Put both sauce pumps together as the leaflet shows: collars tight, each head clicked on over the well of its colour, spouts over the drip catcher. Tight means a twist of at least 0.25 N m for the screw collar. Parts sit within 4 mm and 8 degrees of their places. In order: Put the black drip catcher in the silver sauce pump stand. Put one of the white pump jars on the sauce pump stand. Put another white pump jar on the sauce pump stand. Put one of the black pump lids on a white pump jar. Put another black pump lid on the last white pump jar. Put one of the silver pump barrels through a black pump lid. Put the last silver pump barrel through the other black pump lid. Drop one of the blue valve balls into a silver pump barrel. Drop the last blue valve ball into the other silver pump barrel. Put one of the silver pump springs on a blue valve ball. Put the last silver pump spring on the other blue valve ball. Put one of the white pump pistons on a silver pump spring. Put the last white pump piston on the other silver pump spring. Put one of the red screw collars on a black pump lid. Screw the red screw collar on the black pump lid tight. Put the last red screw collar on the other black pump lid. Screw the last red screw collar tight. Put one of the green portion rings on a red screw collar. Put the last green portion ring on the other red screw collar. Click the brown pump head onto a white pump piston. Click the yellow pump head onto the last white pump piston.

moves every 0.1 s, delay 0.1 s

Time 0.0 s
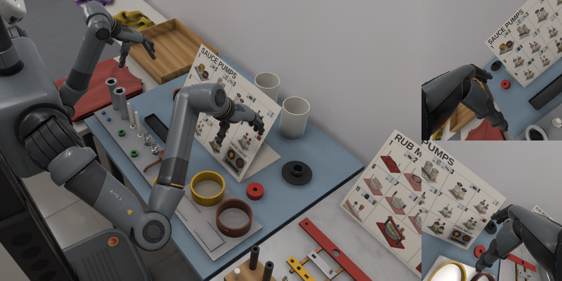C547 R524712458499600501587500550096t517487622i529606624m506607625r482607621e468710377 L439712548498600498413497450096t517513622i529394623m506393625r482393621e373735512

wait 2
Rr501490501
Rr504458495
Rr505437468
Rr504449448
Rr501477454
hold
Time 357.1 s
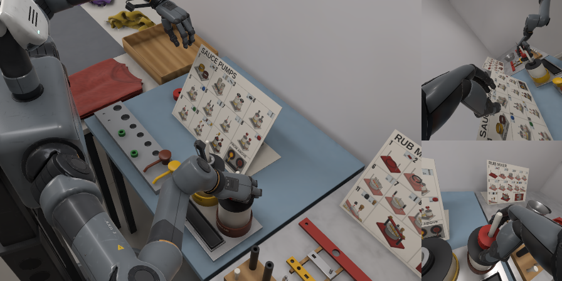C547 R522727418504592539600500491070t516503624i527590625m506590624r487540566e474659317 L481687537526594477428535560034t516479624i526428625m506428625r487460566e367660547

R500500500500492500500
R501500500500488500500
R501500500500484500500
R501499500500482500500
R501499499500483500500
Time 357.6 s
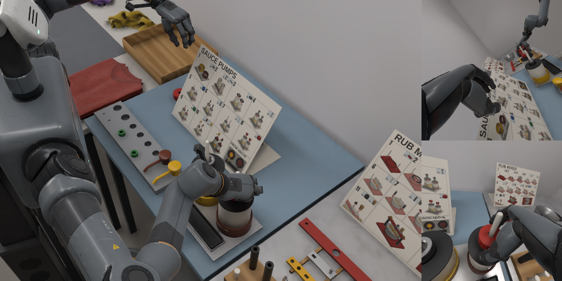C547 R522727418497592538600500508070t516503624i527590625m506590624r487540566e472656315 L481687537526594477428535560034t516479624i526428625m506428625r487460566e367660547

R501500500500483500500
R501500500500482500500
R501500500500482500500
R501500500500483500500
R502500500500483500500
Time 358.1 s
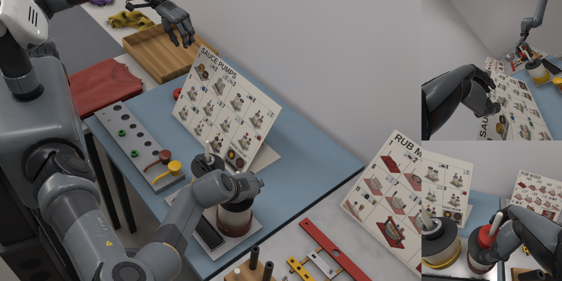C547 R522727417483592535590500543070t516504624i527590625m506590624r487540566e470651315 L481687537526594477428535560034t516479624i526428625m506428625r487460566e367660547

R501499500500483500500
R501499501500483500500
R501500501500482500500
R502500501500482500500
R501500501500482500500
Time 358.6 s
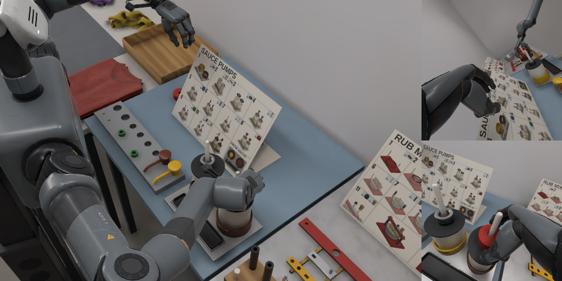C547 R523727417474592529574500567070t516504624i527590625m506590624r487540566e473649317 L481687537526594477428535560034t516479624i526428625m506428625r487460566e367660547

R500499501499482500500e511499509
R500499501499482500500
R500499501500482501500
R500500501500482501500
R500500501500482500500
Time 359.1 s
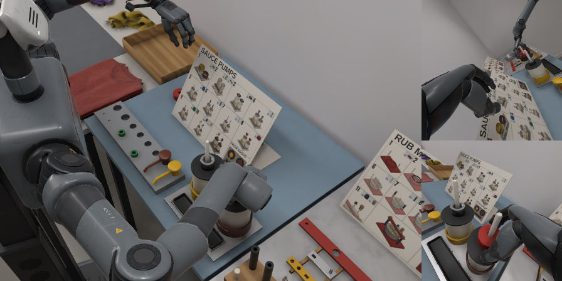C547 R523727417465592518546500589070t516504624i527590625m506590624r487540566e480651322 L481687537526594477428535560034t516479624i526428625m506428625r487460566e367661547

R500500501500482500500
R500500501500483500500
R500499501500483500500
R500499501500482500500
R500500501500482500500
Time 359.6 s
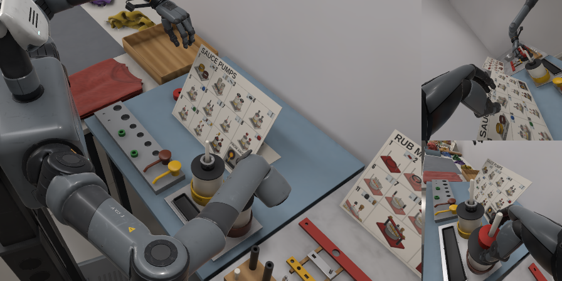C547 R523726417462592506515500599070t516504624i527590625m506590624r487540566e486656328 L481687537526594477428535560034t516479624i526428625m506428625r487460566e367661547

R500500501500483500500
R500500501500483500500e513505515
R500499501499483500500
R500500501499483500500
R499500501500482500500
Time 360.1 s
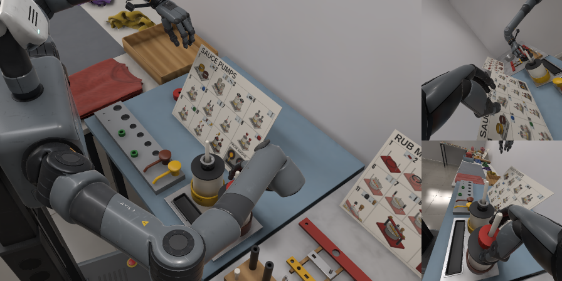C547 R524726417462592495485500599070t516504624i527590625m506590624r487540566e491659334 L481687537526594477428535560034t516479624i526428625m506428625r487460566e367660547

R500499501500482500500
R500499501500483500500
R499500501499483500500
R499501501499482500500
R499500501500483500500
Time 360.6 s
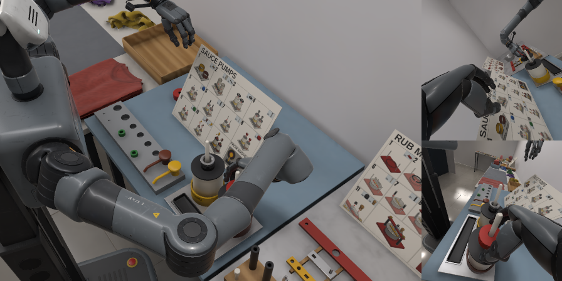C547 R524726418466592481451500587070t516504624i527590625m506590624r487540566e497663345 L481687537526594477428535560034t516479624i526428625m506428625r487460566e367660547

R500499501500486500500e507500515
R500500500500489500500
R499500500500492500500
R499500500500494500500
hold
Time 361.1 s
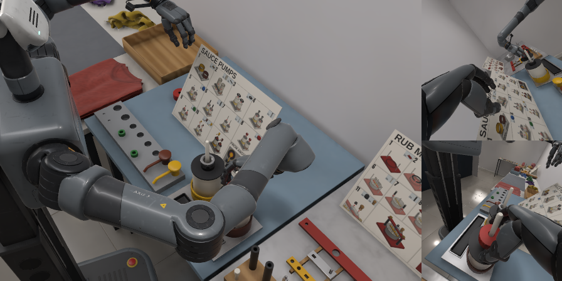C547 R524726418471592475433500575070t516504624i527590625m506590624r487540566e500664350 L481687537526594477428535560034t516479624i526428625m506428625r487460566e367661547

R500500500
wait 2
Rt501505500i500496500m500495500
hold
Rt500505500i500496500m500495500
Rt500505500i500496500m500495500
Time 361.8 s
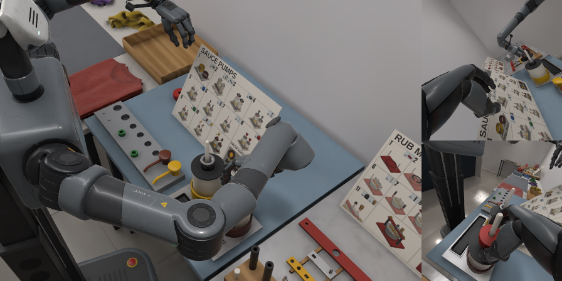C547 R524726418471592474432500574062t517508624i527586625m506586625r487540566e500664350 L481687537526594477428535560034t516479624i526428625m506428625r487460566e367661547

Rt500505500i500496500m500495500
Rt500504500i500496500m500495500
Rt500504500i500495500m500495500
Rt500504500i500495500m500499500
Rt500499500i500495500
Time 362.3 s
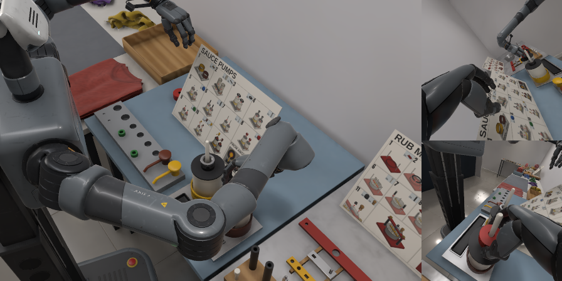C547 R524726418471592474432500574051t517513624i527581625m506580625r487540566e500664350 L481687537526594477428535560034t516479624i526428625m506428625r487460566e367661547

Rt500503500i500499500m500498500
Rt500509499i500497499m500494499r500500498
Rt501516498i500494499m500492498r500500497
Rt501516498i499493499
R500500500500501500500t501517498i499491499m500491498r500500497
R500500500500504500500r500500497
R500500500500508500500
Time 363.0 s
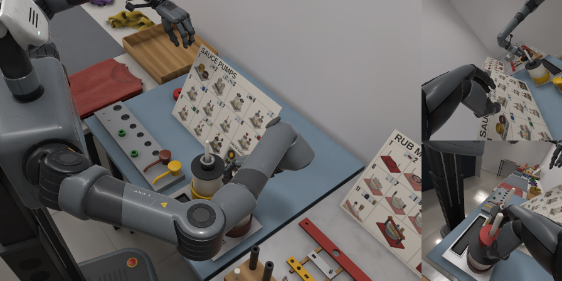C547 R524726418471592474433500574048t517514623i526579624m506579624r487540562e499664350 L481687537526594477428535560034t516479624i526428625m506428625r487460566e367661547

R501500499500512500500r500500497
R501501499500514500500
R501501499500514500500
R500501499500514500500r500501498
R500501499500514500500
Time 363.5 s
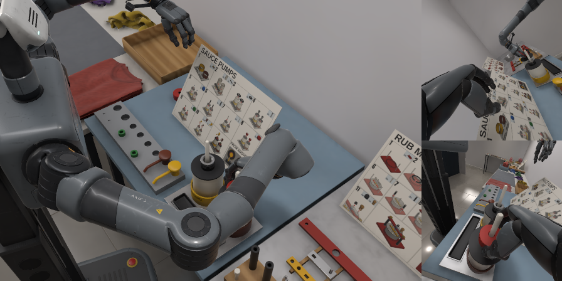C547 R524726418466592481452500587048t516514623i526579624m506579624r487540559e496663343 L481687537526594477428535560034t516479624i526428625m506428625r487460566e367661547

R501501499500514500500e493494487
R501501499500514500500r500501499
R501501499500514500500
R500501499500514500500
R501501499500514500500
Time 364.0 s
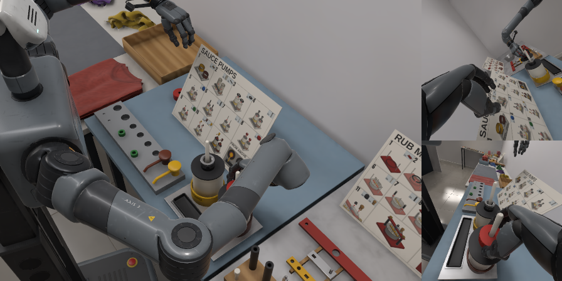C547 R523727418462592490476500597048t516514623i526579624m506579624r487542557e492660336 L481687537526594477428535560034t516479624i526428625m506428625r487460566e367660547

R501502499500514500500
R500502499500514500500
R500501499500514500500
R500501499501514500500
R500501499501514500500
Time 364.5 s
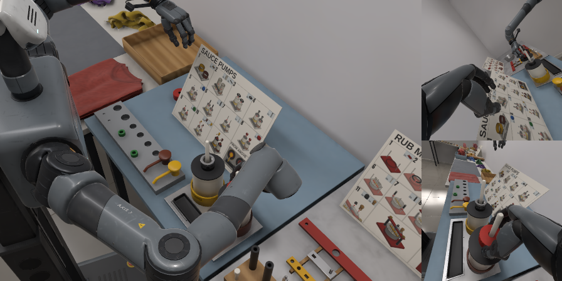C547 R523727417461592500502500600048t516514623i526579624m506579624r487542557e488657329 L481687537526594477428535560034t516479624i526428625m506428625r487460566e367660547

R500501499500514500500e490490490
R500501499500514500500
R500501499500514500500
R500501499500514500500
R500501499500514500500
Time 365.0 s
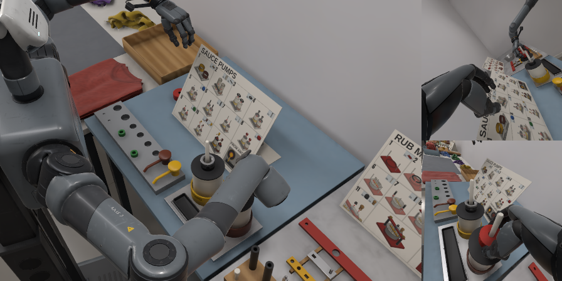C547 R523727417463592510525500597048t516514623i526578624m506579624r487542557e483654325 L481687537526594477428535560034t516479624i526428625m506428625r487460566e367661547

R500501499500514500500
R500502499500515500500
R500502499500515500500
R500501499500514500500
R500501499500514500500
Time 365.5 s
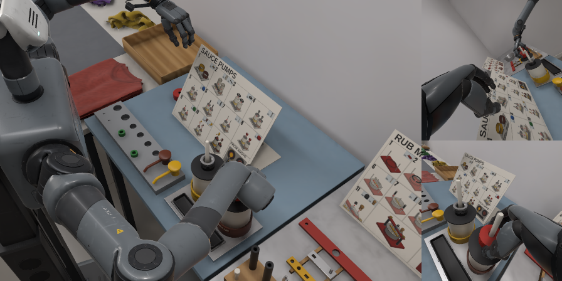C547 R523727417467592520552500585048t517514624i526578624m506579624r487542557e477650320 L481687537526594477428535560034t516479624i526428625m506428625r487460566e367661547

R500501499500514500500
R500501499500514500500
R500502498500514500500
R500502498500514500500
R499502498500514500500
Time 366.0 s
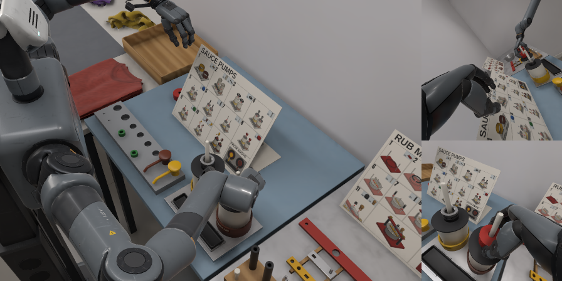C547 R523727417472592527570500571048t517514624i526578624m506579624r487542557e474648318 L481687537526594477428535560034t516479624i526428625m506428625r487460566e367661547

R500501498500514500500
R500501499500514500500
R500501499500515500500
R499501499500515500500
R499501499499514500500
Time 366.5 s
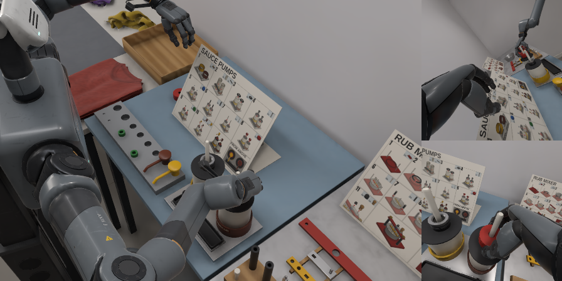C547 R522727417480592534586500551048t516514623i526578624m506579624r487542557e471650315 L481687537526594477428535560034t516479624i526428625m506428625r487460566e367661547

R500501499499514500500
R500502499500514500500t503517498r500501499
R500502499500515500500
R500501499500515500500
R500501499500514500500
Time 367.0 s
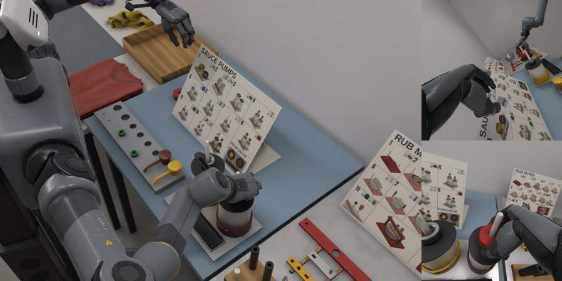C547 R522727417490592538597500524048t517514624i526578624m506579624r486543556e471653315 L481687537526594477428535560034t516479624i526428625m506428625r487460566e367661547

R500501500500514500500
R499501500500514500500e507505504
R499501500499514500500
R500501500499512500500
R499501500500510500500
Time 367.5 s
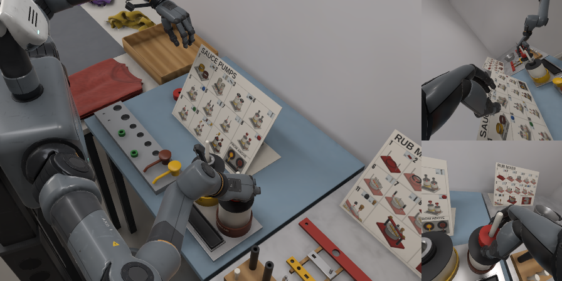C547 R522727418501592539600500498048t517514624i526578624m506579624r486543556e474656316 L481687537526594477428535560034t516479624i526428625m506428625r487460566e367661547

R500501500500506500500
R500501500500503500500
hold
hold
Rt500513498i500494499m500494499
